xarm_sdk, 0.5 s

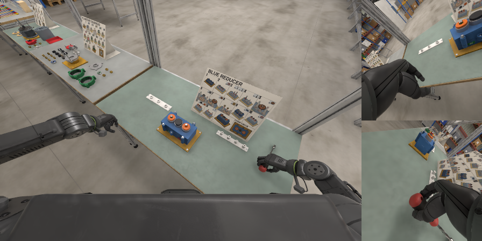R 269 -417 918, 0 0 -100, 73 68 0, 28, tips 13 18 104, 20 58 105, 5 60 105, -8 34 50, -18 34 46. L 421 323 1043, 0 0 -100, -99 17 0, 10, tips 13 -24 105, 13 -56 106, 5 -37 62, -9 -34 55, -18 -33 50. Base. Head 0 56. Camera 122 0 1551, 56 0 -83, 0 -100 0
right.set_servo_cartesian([269.1, -417.2, 917.7, -179.8, 0.1, 132.8])
right.set_gripper_position(296)
right.move_thumb(12.9, 18.1, 104.3)
right.move_index(20.0, 57.9, 105.2)
right.move_middle(5.4, 59.6, 105.3)
right.move_ring(-8.4, 33.9, 50.5)
right.move_little(-17.5, 33.5, 45.9)
left.set_servo_cartesian([420.8, 322.6, 1042.6, 179.9, 0.0, -99.7])
left.set_gripper_position(104)
left.move_thumb(13.0, -23.7, 105.0)
left.move_index(12.7, -55.7, 105.7)
left.move_middle(5.4, -36.7, 62.3)
left.move_ring(-8.5, -33.9, 55.3)
left.move_little(-18.1, -33.2, 49.7)
base.move(0.0, 0.0, 0.0)
head.move(0.0, 55.9)

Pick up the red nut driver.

right.set_servo_cartesian([320.9, -472.2, 1024.2, -179.8, 0.0, 132.8])
right.set_gripper_position(138)
right.move_thumb(12.9, 24.3, 103.4)
right.move_index(20.0, 56.3, 104.8)
right.move_middle(5.3, 56.2, 104.2)
right.move_ring(-8.9, 34.4, 50.1)
right.move_little(-17.3, 33.9, 45.5)
left.set_servo_cartesian([420.9, 322.8, 1042.6, 179.9, 0.0, -99.7])
left.set_gripper_position(102)
left.move_thumb(12.8, -23.2, 105.0)
left.move_index(12.6, -55.4, 105.7)
left.move_middle(5.3, -36.0, 61.7)
left.move_ring(-8.6, -33.9, 55.0)
left.move_little(-18.1, -33.3, 49.7)
base.move(0.0, -0.1, 0.0)
head.move(-0.1, 55.9)
